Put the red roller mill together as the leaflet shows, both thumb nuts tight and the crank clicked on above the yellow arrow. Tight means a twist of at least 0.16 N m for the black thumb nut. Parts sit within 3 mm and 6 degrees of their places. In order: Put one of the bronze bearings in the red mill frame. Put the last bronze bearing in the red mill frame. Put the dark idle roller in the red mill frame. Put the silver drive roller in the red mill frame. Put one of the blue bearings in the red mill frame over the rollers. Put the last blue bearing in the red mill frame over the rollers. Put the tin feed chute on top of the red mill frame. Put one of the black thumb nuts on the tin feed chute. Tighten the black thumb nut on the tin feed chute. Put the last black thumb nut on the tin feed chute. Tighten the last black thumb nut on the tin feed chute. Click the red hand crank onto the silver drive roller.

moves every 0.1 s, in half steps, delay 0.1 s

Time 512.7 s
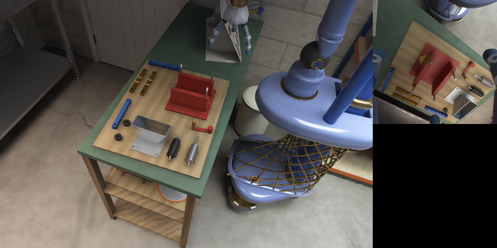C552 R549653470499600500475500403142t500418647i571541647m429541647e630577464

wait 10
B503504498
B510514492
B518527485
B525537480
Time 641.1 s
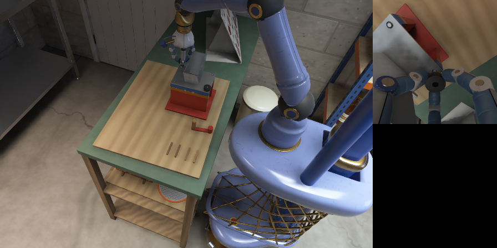C552 R505688480500600502493498600024t500480647i518510647m482510647e557592426

R500510500
R500510500
R500508500
R500506500
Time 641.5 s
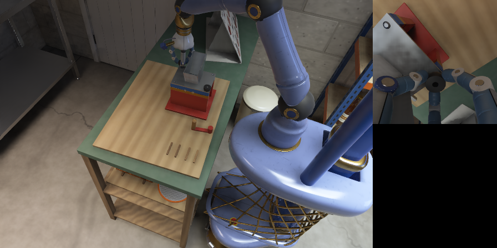C552 R505690480500600502493498600024t500480647i518510647m482510647e557593426

hold
hold
R503500505500510500500t500501500i499500500m501500500
R508500510498522500500t500500501i499500500m501500500
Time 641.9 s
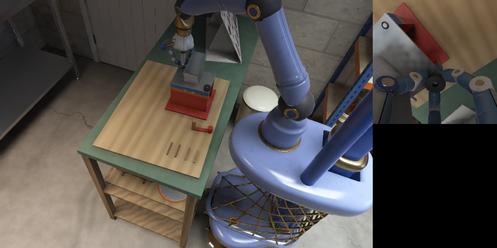C552 R505691480500600502494498600024t500480647i518509647m482510647e556593427

R512500516498532500500t500499500i500501500m499501500
R514502519500536500500t500500499i500502499m498501500
R517502521500540500500t500501498i500502499m497502500
R517502523500542500500t500503498i502502500m496502500
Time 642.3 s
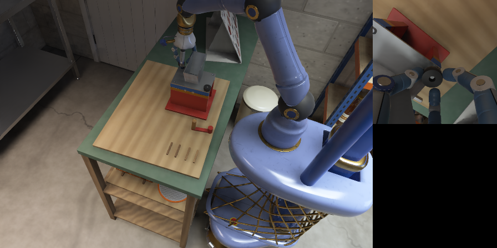C552 R507691482500600501518499598031t500472649i519510647m481510647e556593427

R518504525500540500500t500500497i507505500m493504500
R516504525500536500500t500498497i511507500m489506500
R505504525500522500500t500496496i514508499m487508499
R493502526t500494496i515509499m485509499
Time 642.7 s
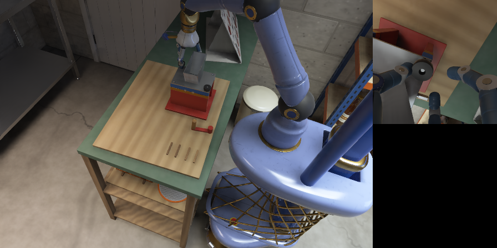C552 R510691485500600499543501590055t500456648i527515647m473515647e556594428

R484502530t500494497i514508500m486509500
R484500532i510506500m490506500
R491500535502502500500t500503499
R500500537t500506500
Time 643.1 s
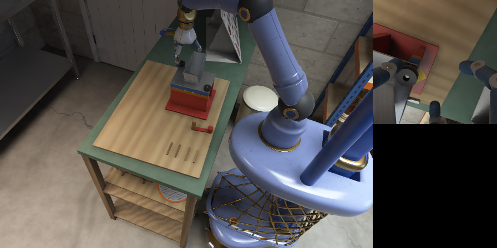C552 R507691491500600499545501590087t500443645i542524647m458524647e553597431

R519500541t500508500
R539498539t500510501
R553500509t500509501
R552500477t500505501
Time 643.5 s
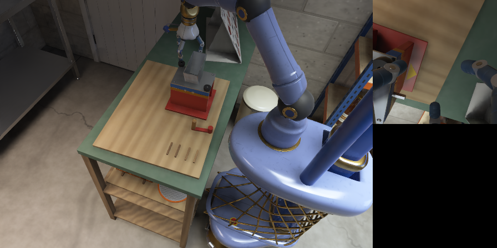C552 R512691499500600500546500589084t500450645i543525647m457525647e553600435

R529498455t500500501
R504498452t500498501
R480500465
R464500483
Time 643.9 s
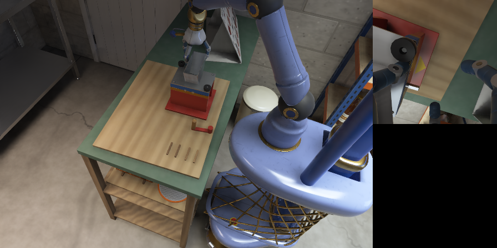C552 R517691490500600500545500589083t500451646i543525647m457525647e558593429

R462500494t500499500
R460498506t500499500
R467500519
R477498527t500505500
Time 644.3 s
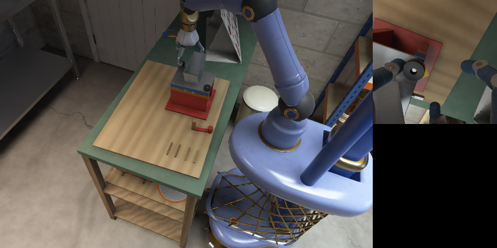C552 R510691488500600500544500590087t500445647i543525647m457525647e555595429

R491500533t500507500
R502500538t500508500
R521500542t500510500
R541500538t500510500
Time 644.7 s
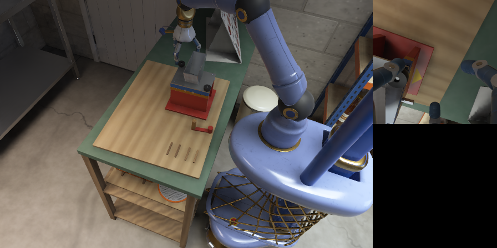C552 R507691495500600500545500589086t500446647i543525647m457525647e552599433

R555500511t500508500
R551500479t500499500
R530498457t500496500
R504498450
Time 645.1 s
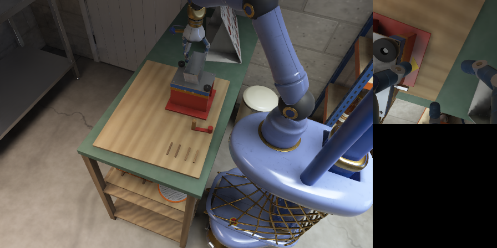C552 R517691495500600500545500589081t500454647i543525647m457525647e556596433

R479498461
R463500481
R462500496
R462500506t500499500
